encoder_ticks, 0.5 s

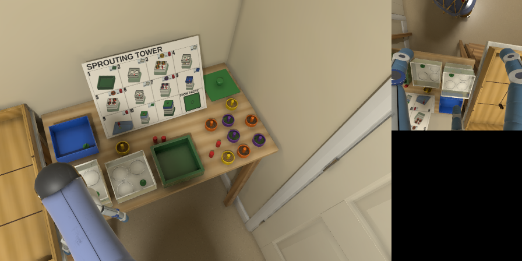R joints -20 4 16 102 -1 74 -54, 371 219 279, 0 0 -100, 1 100 0, 142, tips 0 -82 147, 71 41 147, -71 41 147. Torso joints 543. Base. Camera 183 36 1047, 49 -10 -86, -5 -100 9
1817,2096,2225,3212,2035,2887,1439,142,0,-82,147,71,41,147,-71,41,147,543,0,0,2048

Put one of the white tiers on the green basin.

1818,2097,2225,3211,2035,2887,1438,142,0,-82,147,71,41,147,-71,41,147,543,101,-77,2135
